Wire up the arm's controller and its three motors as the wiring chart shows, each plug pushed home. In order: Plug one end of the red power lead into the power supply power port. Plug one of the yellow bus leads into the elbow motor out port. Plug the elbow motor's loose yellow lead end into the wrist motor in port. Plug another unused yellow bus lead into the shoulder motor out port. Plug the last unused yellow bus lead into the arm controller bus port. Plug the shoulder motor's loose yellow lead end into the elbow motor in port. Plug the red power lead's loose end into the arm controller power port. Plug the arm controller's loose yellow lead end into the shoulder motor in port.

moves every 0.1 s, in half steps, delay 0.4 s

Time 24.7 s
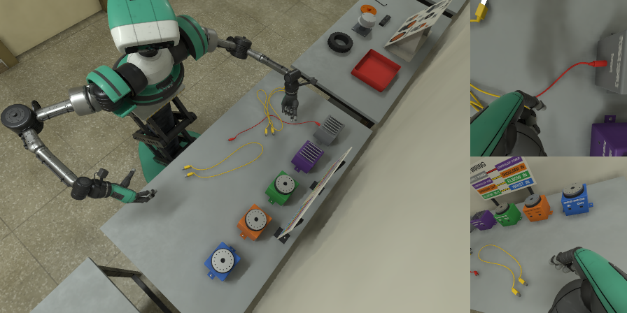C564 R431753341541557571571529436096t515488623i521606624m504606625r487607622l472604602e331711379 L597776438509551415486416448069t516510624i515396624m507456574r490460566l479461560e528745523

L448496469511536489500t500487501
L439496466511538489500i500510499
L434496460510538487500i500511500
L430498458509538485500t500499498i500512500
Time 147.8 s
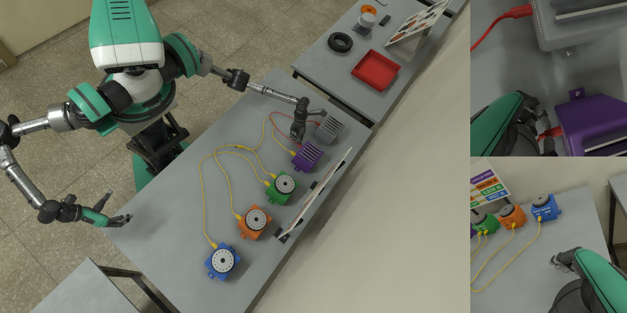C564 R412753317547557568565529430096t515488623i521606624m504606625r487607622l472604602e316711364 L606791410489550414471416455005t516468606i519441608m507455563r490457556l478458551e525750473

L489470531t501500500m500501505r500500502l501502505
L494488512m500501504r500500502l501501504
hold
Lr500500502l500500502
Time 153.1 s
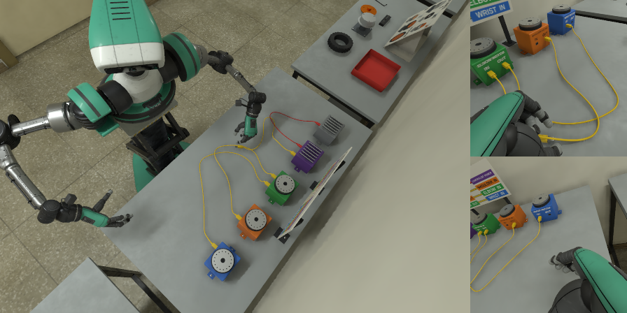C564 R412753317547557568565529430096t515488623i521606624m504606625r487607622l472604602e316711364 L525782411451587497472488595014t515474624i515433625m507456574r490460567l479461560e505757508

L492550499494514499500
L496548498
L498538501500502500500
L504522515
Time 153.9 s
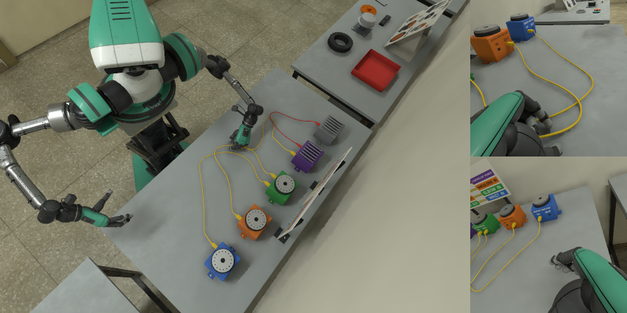C564 R412753317547557568565529430096t515488623i521606624m504606625r487607622l472604602e316711364 L519797410451587500501500600014t515474624i515433625m507456574r490460567l479461560e501763505

L512500549t498502501
L510500545t498502501
L508498540t498503500
L505482526t498503500
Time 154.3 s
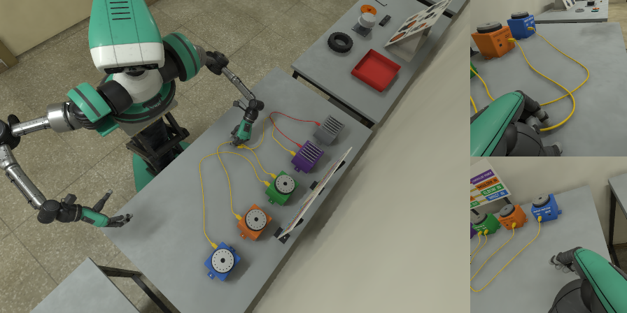C564 R412753317547557568565529430096t515488623i521606624m504606625r487607622l472604602e316711364 L521797419452588500500500600013t516473624i515433625m507456574r490460567l479461560e499761510

L503464508
L514452482500502503500t501500500
L528454461500504507500t501499500
L545470443500506507500
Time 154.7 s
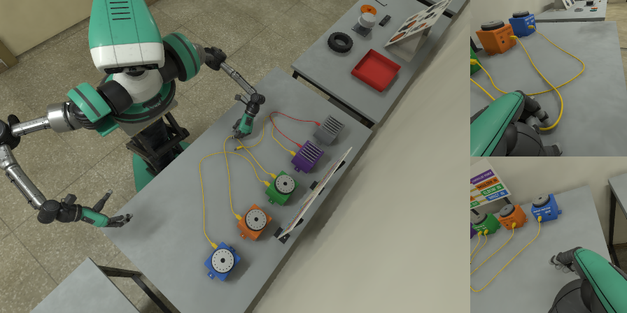C564 R412753317547557568565529430096t515488623i521606624m504606625r487607622l472604602e316711364 L523797427452588500500500600015t515474625i515432625m507456574r490460567l479461560e496759515

L554490433500506507500
L551500435500504507500
L543504444500504507500
L530510460499504506500
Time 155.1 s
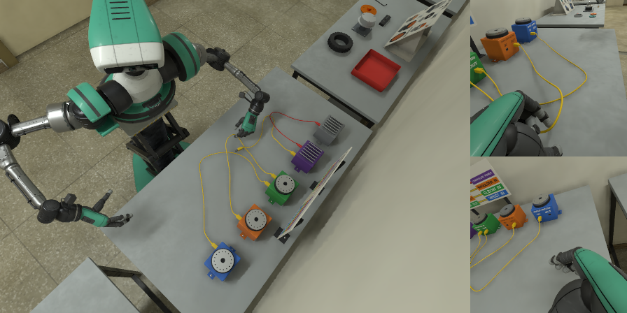C564 R412753318547557568565529430096t515488623i521606624m504606625r487607622l472604602e316711364 L526788423449586501502500600016t515475625i515432625m507456574r490460567l479461560e501757513

L519514473499504506500
L509510488
L504504495498502501500
L500500500
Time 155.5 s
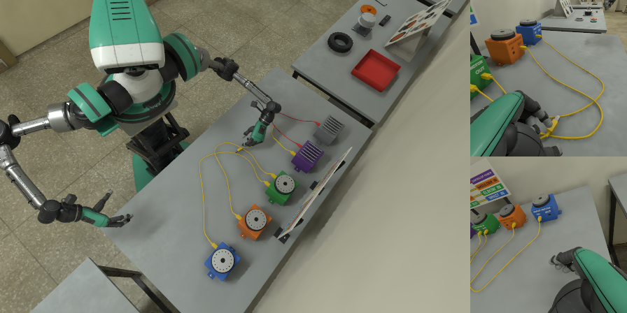C564 R412753317547557568565529430096t515488623i521606624m504606625r487607622l472604602e316711364 L536788411445583504506499600015t515474625i515432625m507456574r490460567l479461560e512758498

L500500500500500500500
hold
L497500500500490500500
L493500498500476500500
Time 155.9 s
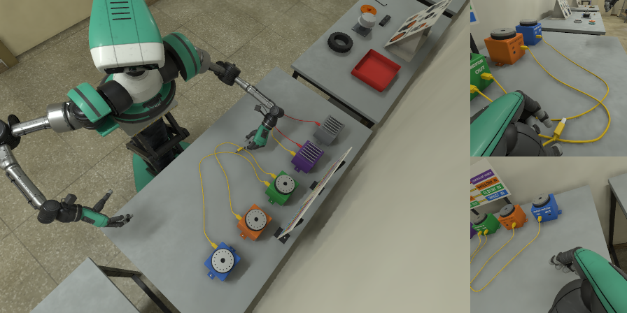C564 R412753317547557568565529430096t515488623i521606624m504606625r487607622l472604602e316711364 L537790408443582504508500600015t515474625i515432625m507456574r490460567l479461560e514759492

L489502499500464500500
L486502498500460500500
L485504497500458500500
L486506495500458500500
L488508497500458500500
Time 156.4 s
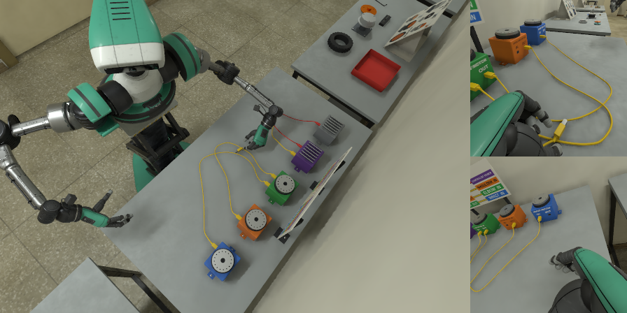C564 R412753317547557568565529430096t515488623i521606624m504606625r487607622l472604602e316711364 L537790408442582501501500600015t515474625i515432625m507456574r490460567l479461560e512759494

L489510499500458500500
L489514499500460500500
L492516499502460499500
L494518499502468499500t500494500i500504500
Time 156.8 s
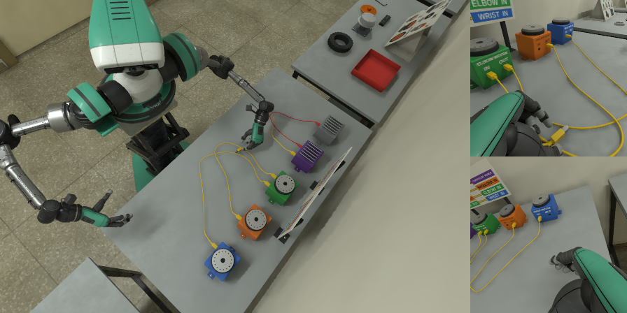C564 R412753317547557568565529430096t515488623i521606624m504606625r487607622l472604602e316711364 L534791407445582484472500596015t515474625i515432625m507456574r490460567l479461560e505760504

L497524500
L500524500
L500514500t500495500i500504500
Lt500495500i500504500
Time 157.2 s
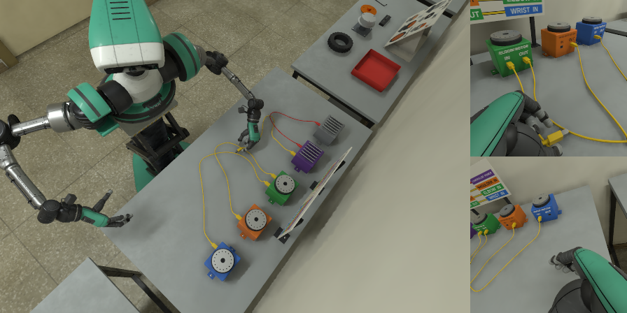C564 R412753317547557568565529430096t515488623i521606624m504606625r487607622l472604602e316711364 L533794406452582470446499584015t515474625i515432625m507456574r490460567l479461560e497761511

Li500504500
L500502500t499494499i500504500
Lt499494499i501504500
L500496500t499498499i500501500
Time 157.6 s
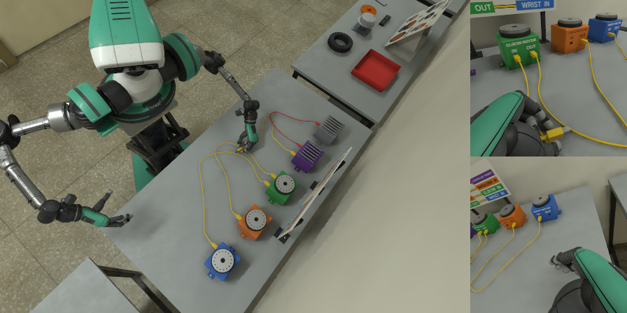C564 R412753317547557568565529430096t515488623i521606624m504606625r487607622l472604602e316711364 L533797406454582466440499580008t516469625i515436625m507456574r490460567l479461560e494762512

L500484500t499493498i501506498r500500499l500500499
L502468499501496502500t501488496i502512496m500500497r500500497l500500497
L502454496505490504500t501491497i502509497
L500444490509486508500t501493498i501507498m500500497r500500497l501500497
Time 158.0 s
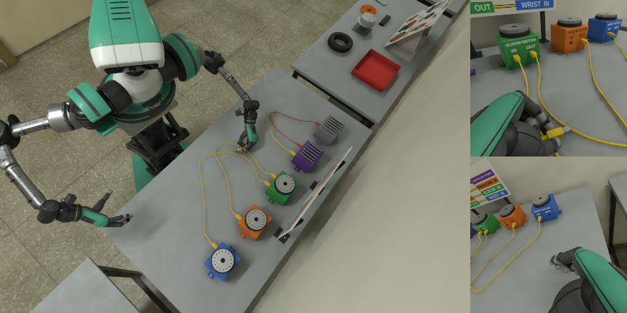C564 R412753317547557568565529430096t515488623i521606624m504606625r487607622l472604602e316711364 L532797406454582467440499580002t516465625i516440626m507456574r490460567l479461560e494762512

L497436482513482510500m500500497r500500497l501499497
L496438475515478513500t501491497i501509497m500500497r500500497
L498446471514476515500t501490496i501510496m500500497r500500497l500500498
L499462476510480513500t502488496i502512496m500500497r500500497l500500498
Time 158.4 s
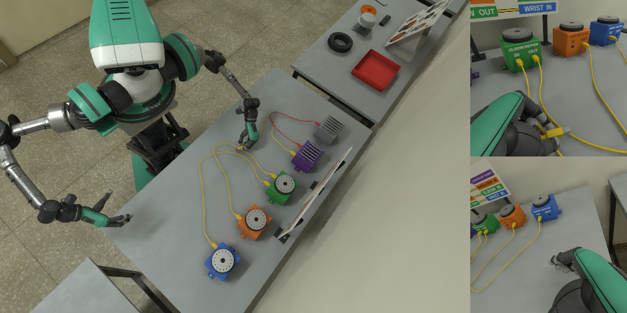C564 R412753317547557568565529430096t515488623i521606624m504606625r487607622l472604602e316711364 L533793405454582466439498579000t515463624i516441625m507456572r490460565l479461558e496761513

L499480488t501486495i502513495m500500497l500500498
Lt502485495i503515495m500500497r500499497l500499498
Lt501490497i501510497m500500497
Lt501494498i501506498l500499499
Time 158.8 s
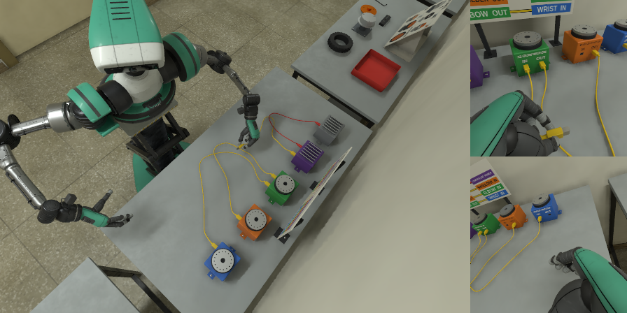C564 R412753317547557568565529430096t515488623i521606624m504606625r487607622l472604602e316711364 L532780401452581467428485568000t516463624i516441625m507456568r490460561l479460555e503758509

Lm500499498r499499499l500499499
Lr499498499
Lm500499500
L500500497504498502500
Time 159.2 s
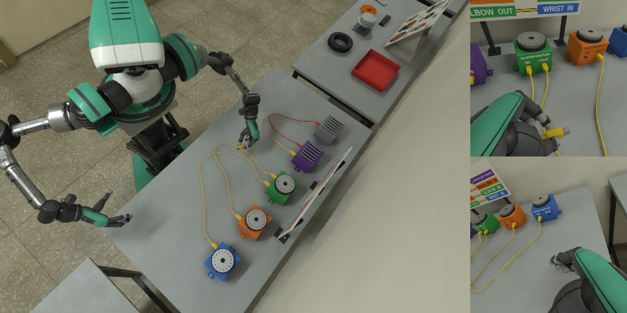C564 R412753317547557568565529430096t515488623i521606624m504606625r487607622l472604602e316711364 L532778399451581467425481564000t516463624i516441625m507456565r490459558l479460552e505758507

L497498487509486508500
L496498472512476516500
L495498464514470522500
L496498458515468523500
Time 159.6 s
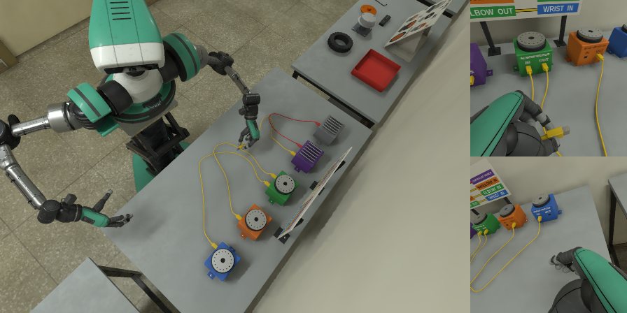C564 R412753317547557568565529430096t515488623i521606624m504606625r487607622l472604602e316711364 L532778399451581467426481564001t516464624i516441625m507455563r490458556l478459551e505758507

L495498454514468522500
L495498451513470523500t501492498i501509497
L494496449511470524500i501508497
L495496448509470525500t501491497i501509497
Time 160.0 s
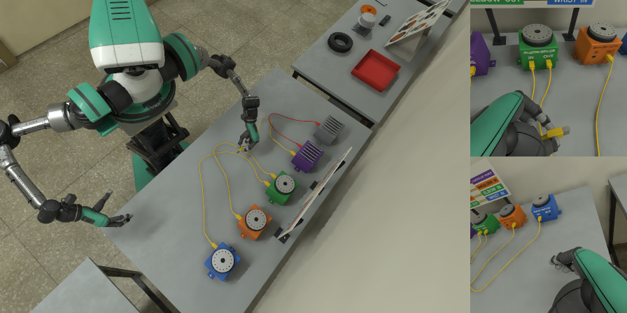C564 R412753317547557568565529430096t515488623i521606624m504606625r487607622l472604602e316711364 L531778395448578466420469552001t516464624i516441625m507455563r490457556l478459551e509759501

L494498446508468524500t501492498i501507498
L493500448507468525500
L493502448505470524500t501491497i501509497
L493504448504470525500t501493498i501508498
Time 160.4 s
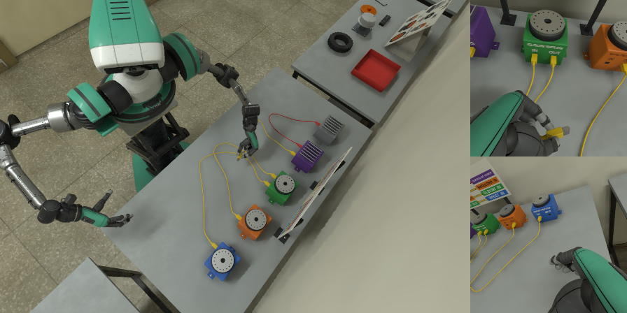C564 R412753317547557568565529430096t515488623i521606624m504606625r487607622l472604602e316711364 L530777385443572461418452530001t516464624i516441625m507455563r490457556l478459551e512762488

L493506448502468526500t501494498
L491506449501468527500t501493498
L492506450499468526500t502491497i502510496
L492510450498470527500t501493498i501508497
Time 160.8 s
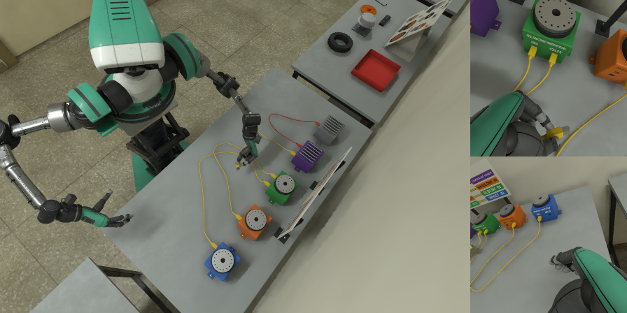C564 R412753317547557568565529430096t515488623i521606624m504606625r487607622l472604602e316711364 L529777374441564451423437510000t516463624i516441625m507455563r490457556l478459551e513765474

L493512452497468525500t501491497i501510496m499500499
L493512452494468525500t501493498i501508498
L491512452494468525500t501491497i502509497
L491516452492468526500t501494498i501507498
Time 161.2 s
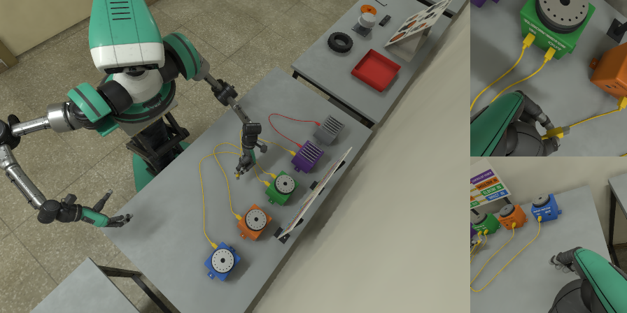C564 R412753317547557568565529430096t515488623i521606624m504606625r487607622l472604602e316711364 L527778363442554439436423493000t516463624i516441625m507455563r490457556l478459551e510767464

L493516452491468525500t500492497i501509497
L496518452490468523500t501493498i501508498
L500520454487470523500t501491497i502509497e477508483
L504522459487468523500t501489497i502511496e488506494
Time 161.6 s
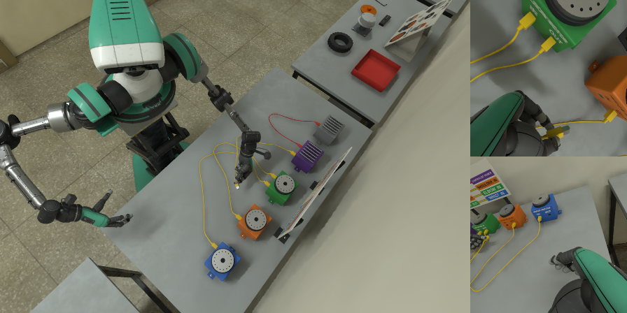C564 R412753317547557568565529430096t515488623i521606624m504606625r487607622l472604602e316711364 L526780352448541425454413484001t517463624i516441625m506455562r490457556l478459551e506769456

L509522465487468523500t501487496i502513495e494504505
L511522471484468522500t502485495i502514495e496506508
L515520476483468521500t502484494i502515494e487510510
L517520482483470518500e490510510
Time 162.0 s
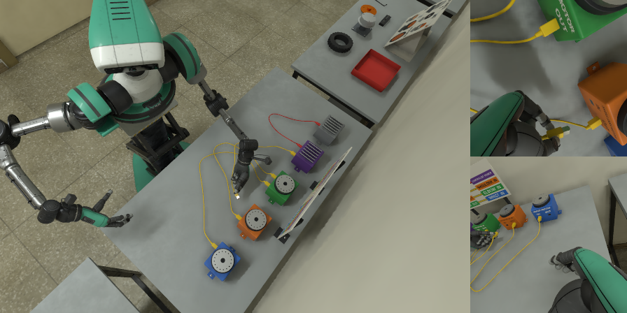C564 R412753317547557568565529430096t515488623i521606624m504606625r487607622l472604602e316711364 L526783342460528413473405482001t517464624i516441625m506455562r490457556l478459551e500772451

L519520483489480511500e501500504
L522518483494490505500r500499499e509492495
L516510488497496502500t501487496i502513495
Lt501489496i502511496l500499500
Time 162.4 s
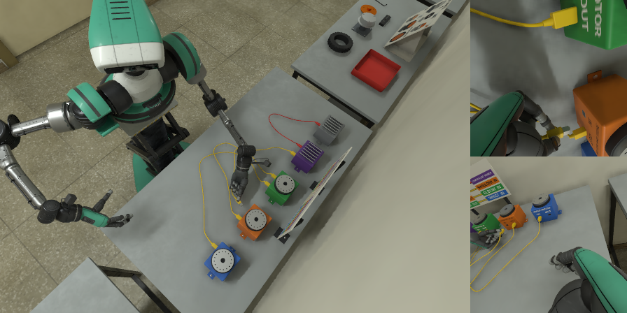C564 R412753317547557568565529430096t515488623i521606624m504606625r487607622l472604602e316711364 L528787335477513404492401488000t517463624i516442625m506455562r490457556l478459551e498773452

Lt500494498i501506498
Lt499493498m500500501
hold
L503500500500496500500t499491497i501508497
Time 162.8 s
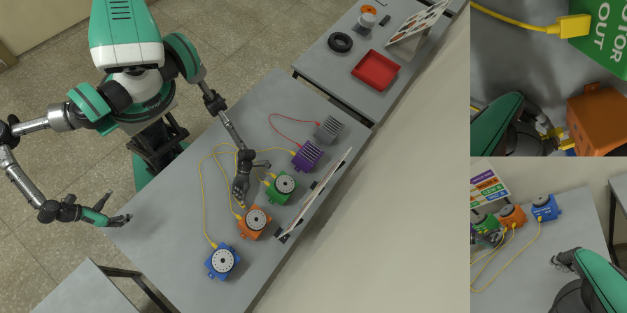C564 R412753317547557568565529430096t515488623i521606624m504606625r487607622l472604602e316711364 L532790332486506401498400494000t517463624i516442625m506455562r490457556l478459551e499773452

L504500499498492501500t500491497
L503498498497492502500
L505498496
L508498494m500500499
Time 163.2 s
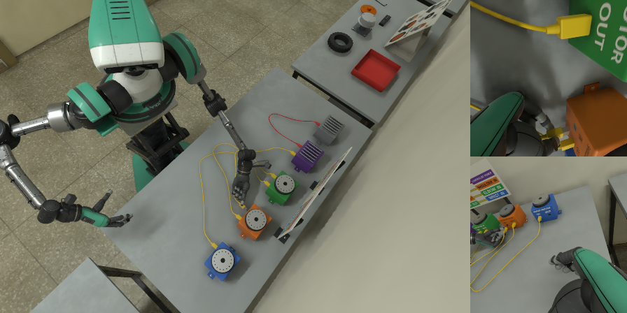C564 R412753317547557568565529430096t515488623i521606624m504606625r487607622l472604602e316711364 L532790332486506401499400494001t516464624i516441625m506455563r490457556l478458551e499773452

L511500491
L511500489
L516496485
L514494489
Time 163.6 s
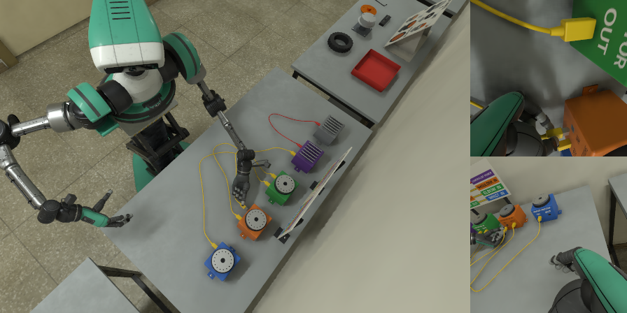C564 R412753317547557568565529430096t515488623i521606624m504606625r487607622l472604602e316711364 L533790331490505401500400495000t515463624i516441625m506455563r490457556l478458551e498773451

L510496493t502491497i502511497
Lt502489497i502513496
Lt503487496i503515495
Lt503485495i503517494
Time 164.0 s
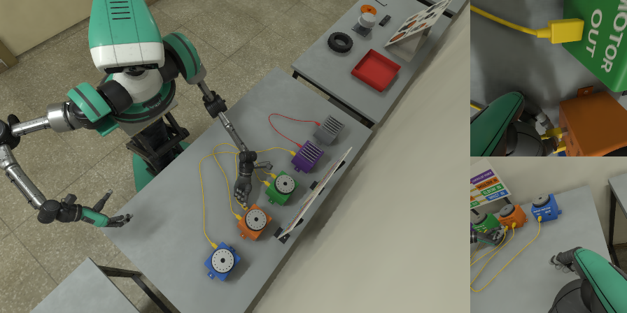C564 R412753317547557568565529430096t515488623i521606624m504606625r487607622l472604602e316711364 L536790329490505401500400495000t514462624i516440625m506455562r490457556l478458551e499772449

Lt504480492i504523491
L508496491501500502500t504477490i504526489
L510494487502500503500i504526488
L513492485502498503500t505477490
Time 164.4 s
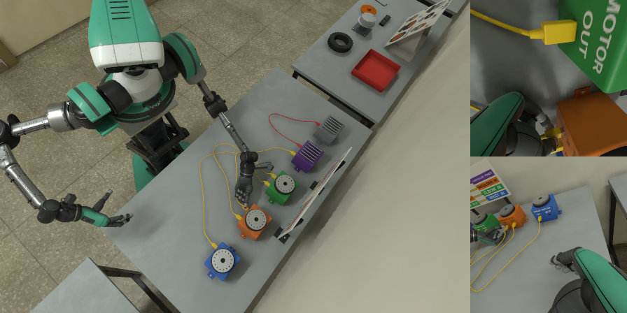C564 R412753318547557568565529430096t515488623i521606624m504606625r487607622l472604602e316711364 L536790329490505401500400495000t514462624i516440625m506455562r490457556l478458551e499771448

L513494485502498503500
L513494485
L512494486501500502500
hold
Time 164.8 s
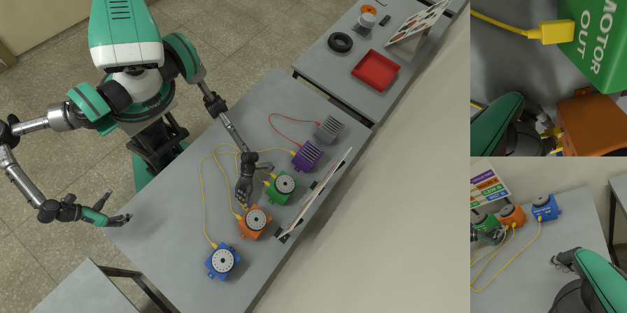C564 R412753318547557568565529430096t515488623i521606624m504606625r487607622l472604602e316711364 L537790328490506401502400494000t514461623i517440625m506455562r490457556l478458551e500770447

hold
Lt505477490
hold
Lt505478490i504525489
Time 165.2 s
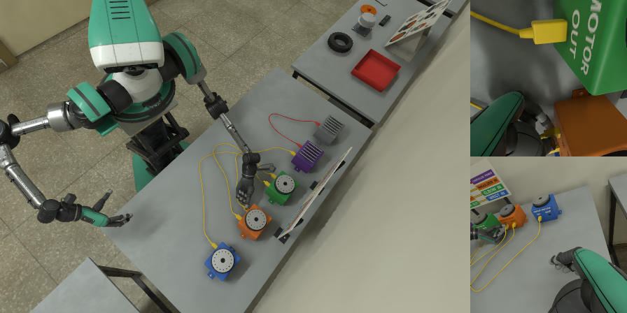C564 R412753318547557568565529430096t515488623i521606624m504606625r487607622l472604602e316711364 L538790327490508401504400492000t513461623i516440625m506455562r490457556l478458551e501769445

L504496492t503489496i502512496
L496496498t501500500i500501500
L496496501t500501500i500499500
Lt500502500i500499500
L502496519t500502500i500499499
L511494547t500504500i500498499
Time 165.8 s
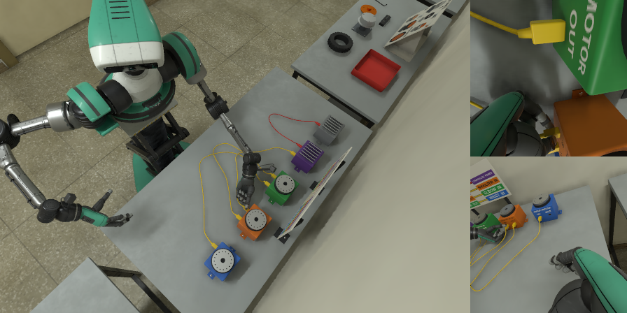C564 R412753318547557568565529430096t515488623i521606624m504606625r487607622l472604602e316711364 L538790327489508401504400491000t512460623i516439625m506455562r490457556l478458551e501769445

L510480573500502497500t501509500i500495499m500500502r500501502l500500502
L502462579504508495500t501509501i499495500m500501507r500502506l501502505
L493450576504516489500t501507501i499498500m500501508r500502504l501504505
L491446570508524484500t501504501m500502508r500502506l501502505e533488556
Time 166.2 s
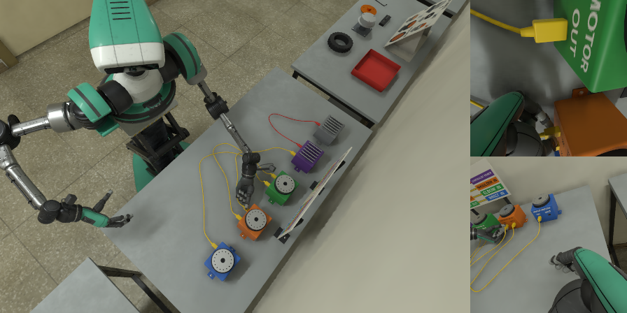C564 R413753317547557568565530430096t515488623i521606624m504606625r487607622l472604602e316711364 L538789327490508401504400492001t513462623i516436626m506455562r490457556l478458551e500770446

L494448568511530479500m500500505r500501505l500500503
L497450568510532477500m500500503l500500503
L501454570509532475500m500500502
L501456570506532475500t501502500i500499500m500500502r500500501
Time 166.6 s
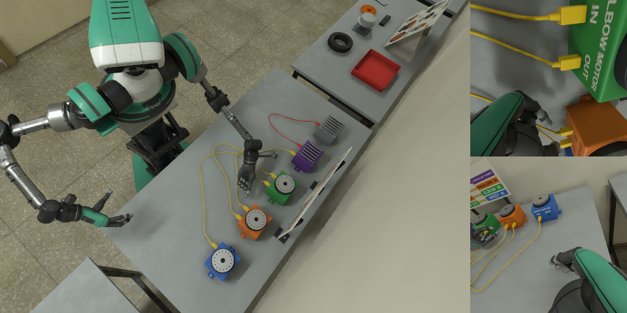C564 R412753318547557568565529430096t515488623i521606624m504606625r487607622l472604602e316711364 L538783343486510402499401490013t514471624i515431625m506456568r490459560l479460555e502772459

L502456572506532475500t501508500i500494500r500500501
L502458572505530474500t500513500i500488500
L504458570503530475500t500516500i500484500
L502460572502532473500t500518500i500483500
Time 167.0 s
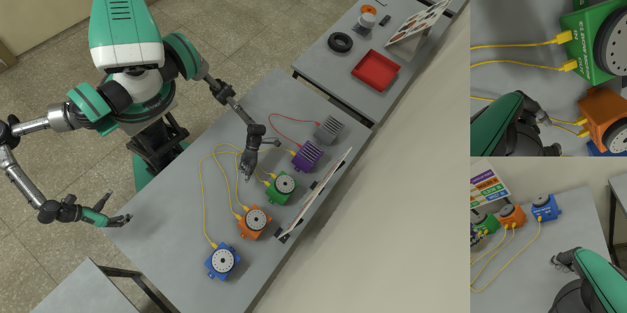C564 R412753317547557568565529430096t515488623i521606624m504606625r487607622l472604602e316711364 L537774357469520407482403485014t514473624i515432625m506457573r490460565l478461559e509768469

L503462573501532474500t500518500i500483500
L503468576499530473500t500515500i500487500
L501472577498530474500i500492500
L500480578496530472500
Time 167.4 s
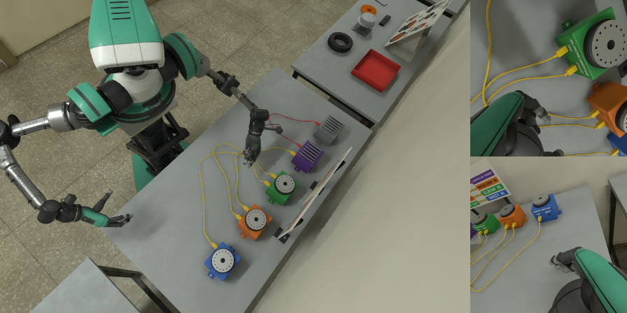C564 R412753317547557568565529430096t515488623i521606624m504606625r487607622l472604602e316711364 L536765372455530416461409487031t515485624i515421625m506457574r490460566l478461559e514763479

L501484580495530474500
L502490579493528475500
L502490579492528476500
L501492580491528475500
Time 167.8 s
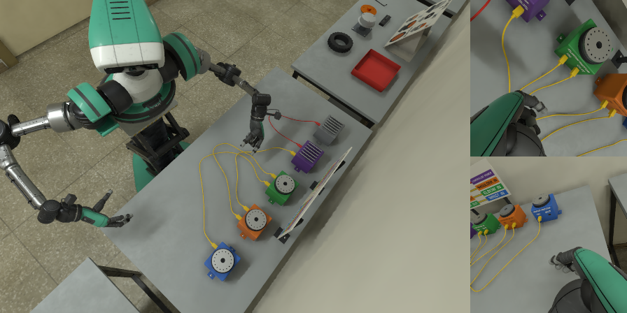C564 R412753317547557568565529430096t515488623i521606624m504606625r487607622l472604602e316711364 L537759388445540426443418498060t515504625i515402625m506457574r490460566l478461559e515758491

L499492581488530474500
L498492580488528474500
L500492578487528477500
L500492578486528478500
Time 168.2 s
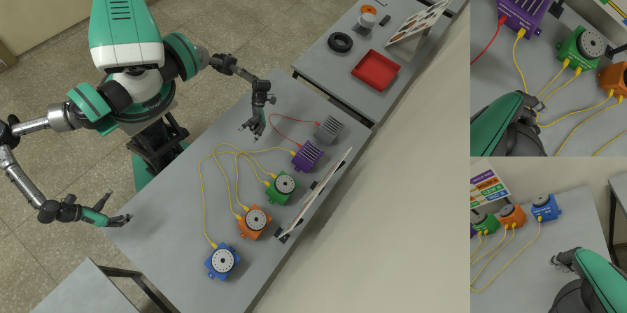C564 R412753317547557568565529430096t515488623i521606624m504606625r487607622l472604602e316711364 L537757404440547436430430514061t515505625i515402625m506457574r490460566l478461559e509755505

L500494578481528479500
L499494574480528480500
L500494566480528480500
L501494557478528481500
